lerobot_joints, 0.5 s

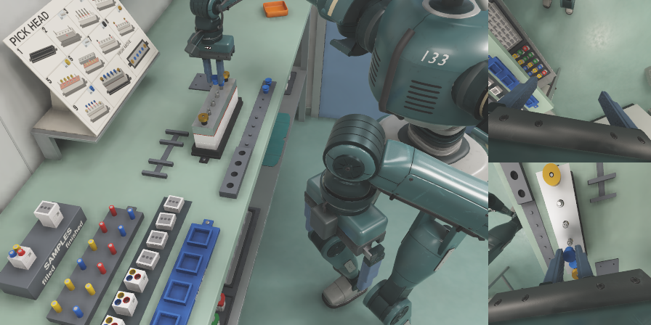R joints 69 93 -64 118 -87 93 -20, 334 -431 152, 0 0 -100, 71 -71 0, 20. L joints 99 46 -77 96 -81 108 -128, 466 229 265, 0 0 -100, 0 100 0, 110. Torso joints 430. Base. Camera 745 491 822, -33 -63 -70, -86 51 -6
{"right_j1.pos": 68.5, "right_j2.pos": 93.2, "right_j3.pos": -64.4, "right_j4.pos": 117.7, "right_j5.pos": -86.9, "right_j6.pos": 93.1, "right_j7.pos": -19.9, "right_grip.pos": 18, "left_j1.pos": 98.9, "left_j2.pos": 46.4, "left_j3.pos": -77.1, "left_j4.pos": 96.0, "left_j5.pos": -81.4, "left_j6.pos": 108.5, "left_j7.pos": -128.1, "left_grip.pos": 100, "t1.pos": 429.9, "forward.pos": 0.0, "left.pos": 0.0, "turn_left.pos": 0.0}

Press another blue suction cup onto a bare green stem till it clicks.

{"right_j1.pos": 67.7, "right_j2.pos": 93.3, "right_j3.pos": -65.1, "right_j4.pos": 117.5, "right_j5.pos": -87.6, "right_j6.pos": 91.7, "right_j7.pos": -20.3, "right_grip.pos": 8, "left_j1.pos": 98.9, "left_j2.pos": 46.4, "left_j3.pos": -77.1, "left_j4.pos": 96.0, "left_j5.pos": -81.4, "left_j6.pos": 108.5, "left_j7.pos": -128.1, "left_grip.pos": 100, "t1.pos": 429.9, "forward.pos": -0.1, "left.pos": -0.1, "turn_left.pos": 0.0}
